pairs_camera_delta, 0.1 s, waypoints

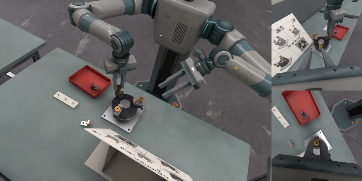R -83 -22 855, -12 62 78, 93 -19 30, 24. L 122 -1 771, -79 49 37, -21 -78 59, 43. Base. Camera 805, 12 -62 -77

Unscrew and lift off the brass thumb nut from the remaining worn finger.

R: position x=+0 y=+1 z=-1 rotation rx=-0.1 ry=-0.3 rz=+0.4 grip=+9 | L: position x=+0 y=+0 z=+0 rotation rx=-0.5 ry=+0.3 rz=+0.0 | base forward=+0 left=+0 turn_left=+0.0
